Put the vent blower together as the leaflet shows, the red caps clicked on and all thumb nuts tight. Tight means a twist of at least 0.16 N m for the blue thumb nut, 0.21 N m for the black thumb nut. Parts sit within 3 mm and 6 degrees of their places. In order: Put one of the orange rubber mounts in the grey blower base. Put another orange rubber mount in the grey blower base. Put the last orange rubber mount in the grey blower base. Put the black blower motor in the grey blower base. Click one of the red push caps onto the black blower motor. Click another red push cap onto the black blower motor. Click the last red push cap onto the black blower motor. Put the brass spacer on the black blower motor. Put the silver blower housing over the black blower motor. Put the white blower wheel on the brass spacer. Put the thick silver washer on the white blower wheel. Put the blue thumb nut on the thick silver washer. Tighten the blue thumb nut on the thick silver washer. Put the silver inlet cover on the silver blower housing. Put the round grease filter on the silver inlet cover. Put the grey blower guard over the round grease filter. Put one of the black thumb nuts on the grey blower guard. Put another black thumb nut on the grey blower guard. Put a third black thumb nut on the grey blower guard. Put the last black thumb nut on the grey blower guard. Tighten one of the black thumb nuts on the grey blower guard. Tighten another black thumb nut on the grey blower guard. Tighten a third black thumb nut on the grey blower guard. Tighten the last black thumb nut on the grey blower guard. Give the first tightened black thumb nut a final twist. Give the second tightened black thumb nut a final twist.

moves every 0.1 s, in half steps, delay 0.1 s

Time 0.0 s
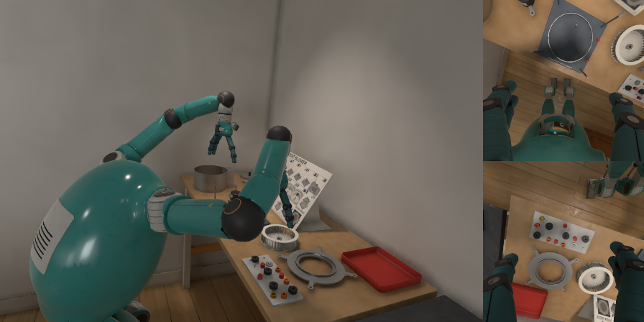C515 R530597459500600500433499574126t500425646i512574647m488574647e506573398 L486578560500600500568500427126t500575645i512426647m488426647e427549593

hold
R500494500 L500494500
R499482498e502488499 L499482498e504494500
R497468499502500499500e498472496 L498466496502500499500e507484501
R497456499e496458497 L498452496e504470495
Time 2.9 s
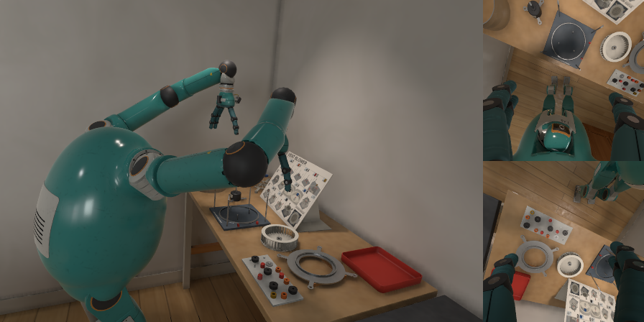C515 R525571467490599511422486561126t500425646i512574647m488574647e504543398 L486549560500600500568500427126t500575645i512426647m488426647e424523584

R456510550525472518500
R451508554530470518500
R447504559533470521500
R442498562537470524500e507508501
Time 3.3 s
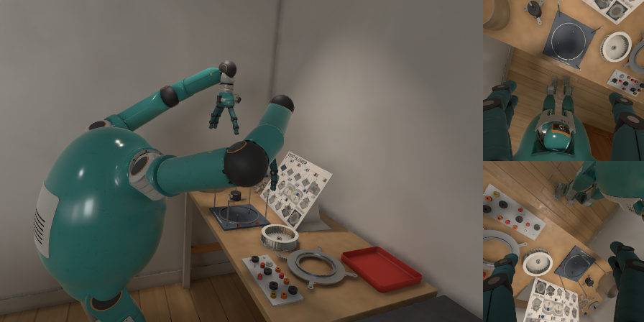C515 R515573479473593526415465538126t500425646i512574647m488574647e505543398 L486549560500600500568500427126t500575645i512426647m488426647e424523584

R440492562542472525500e507512501
R439482565547476525500e506510499
R440474567550480526500e504506500
R444468567550486528500e504506500
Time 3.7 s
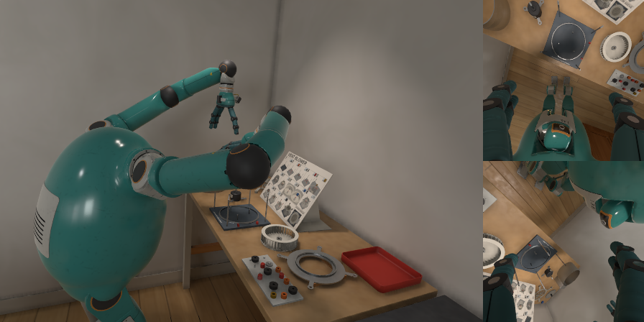C515 R499569496448571548420440502126t500425646i512574647m488574647e506544399 L486549560500600500568500427126t500575645i512426647m488426647e424523584

R453462567551494530500e504508500
R467456567553502529500e504508500
R482454566552510527500e504508500
R500454565547520525500e505510502
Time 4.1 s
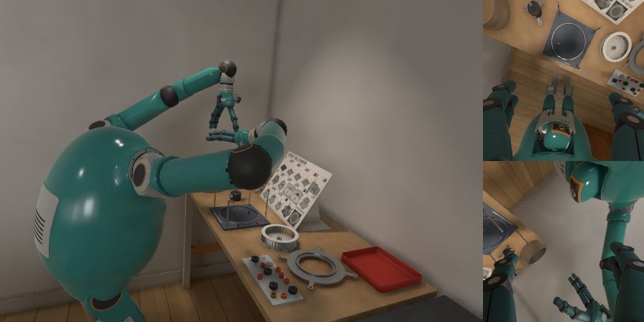C515 R492561510437541567432430479126t500425646i512574647m488574647e507544400 L486549560500600500568500427126t500575645i512426647m488426647e424523584

R517462563542528525500e507512501
R536474560536536522500e507512501
R553486556526546520500e504510500
R571506551516552519500e506510499
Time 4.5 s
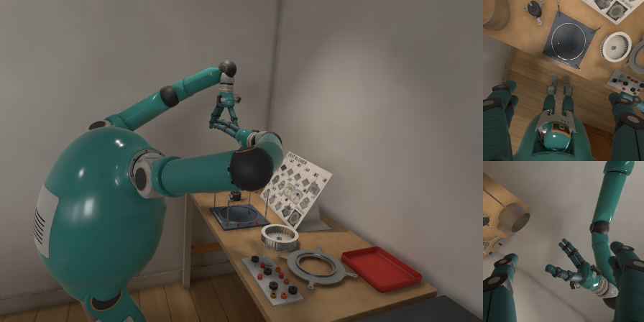C515 R497553524451509587438426473126t500425646i512574647m488574647e508545400 L486549560500600500568500427126t500575645i512426647m488426647e424523584

R583524543506554515500e508510503
R590536535495556512500e508510503
R591542523486554507500e507510505
R583542513480548506500e510510506
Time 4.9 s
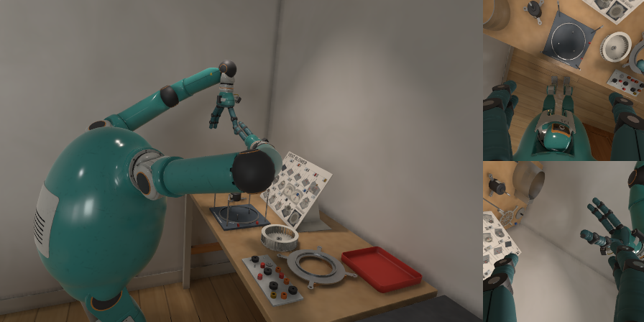C515 R516559532489505599439420497126t500425646i512574647m488574647e509547401 L486549560500600500568500427126t500575645i512426647m488426647e424523584

R573534507479542504500e510508506
R562526502479536504500
R555534498471532506500
R543526496473526505500
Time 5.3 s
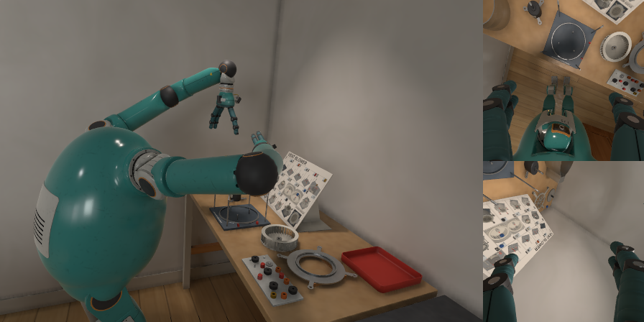C515 R533568533520524595447421531126t500425646i512574647m488574647e512549403 L486549560500600500568500427126t500575645i512426647m488426647e424523584

R529528492471522506500
R520534487467516506500e513502516
R511534486467512506500e511494517
R499534485465508507500e512492519
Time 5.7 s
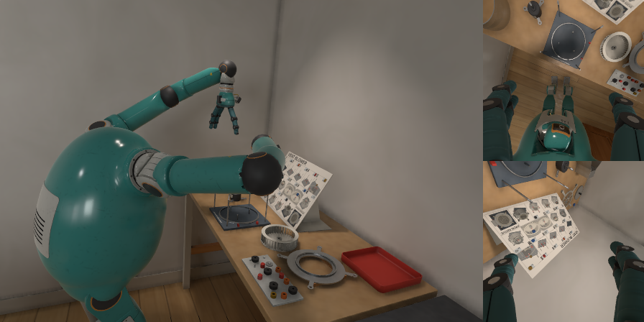C515 R538576530529546584456429555126t500425646i512574647m488574647e514549406 L486549560500600500568500427126t500575645i512426647m488426647e424523584

R490532480463504506500e512494519
R483532475461500507500e510490520
R476530472462496509500e509492518
R472518472463492508500e506486517
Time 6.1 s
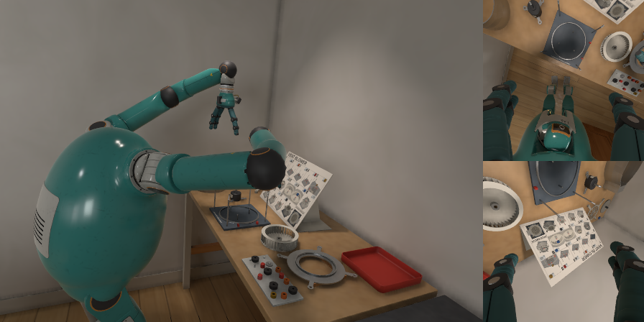C515 R535582525527567569459443571126t500425646i512574647m488574647e516548410 L486549560500600500568500427126t500575645i512426647m488426647e425524584

R467524467463490508500e508490520
R466516466464490505500e506488515
R466516464465488507500e505486518
R465508462465486507500e505486518
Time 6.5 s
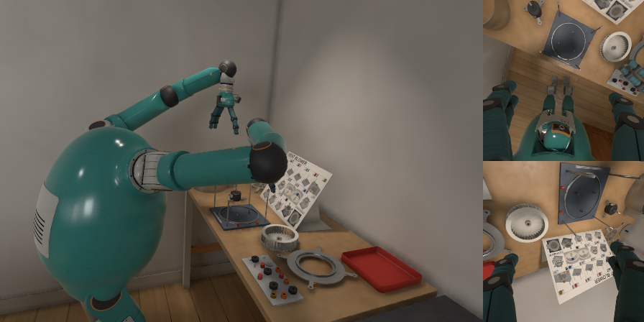C515 R527587516518586548455464582126t500425646i512574647m488574647e517544414 L486549560500600500568500427126t500575645i512426647m488426647e424523584

R466502461467484506500e502482517 L500500500
R466502461470484507500e502484517
R469496462471486506500e502486512
R472496463471486506500e502486512
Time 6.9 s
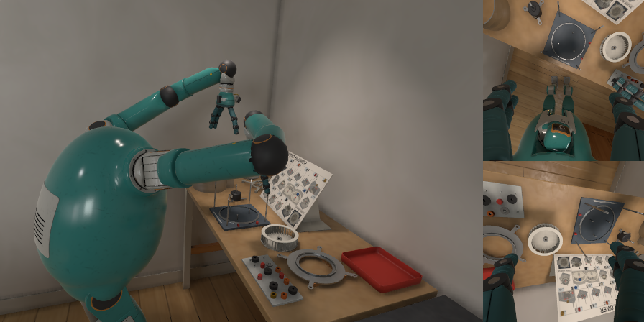C515 R520587508510595530447479582126t500425646i512574647m488574647e518541416 L486549560500600500568500427126t500575645i512426647m488426647e424523584

R473494465474486507500e501486511
R476492467478486505500e500488509
R480490470479488504500e500488509
R482492473482490505500e500490509
